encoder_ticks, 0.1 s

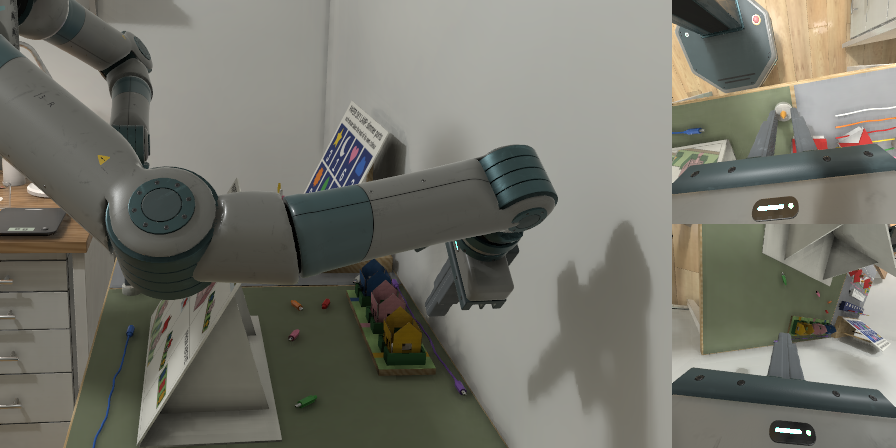R joints 53 38 -32 63 -90 98 -172, 690 -316 1021, -5 65 -76, -5 76 65, 0. L joints 49 63 -107 140 -145 74 -94, 270 292 835, 0 0 -100, 3 100 0, 25. Torso joints 849. Base. Camera 393 -1230 1412, 17 94 -29, 99 -16 5
2646,2481,1681,2759,1027,3159,93,0,2611,2764,836,3635,403,2890,983,25,849,0,0,2048

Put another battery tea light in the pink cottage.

2646,2481,1681,2759,1027,3159,93,0,2607,2761,835,3630,399,2888,984,25,849,0,0,2048
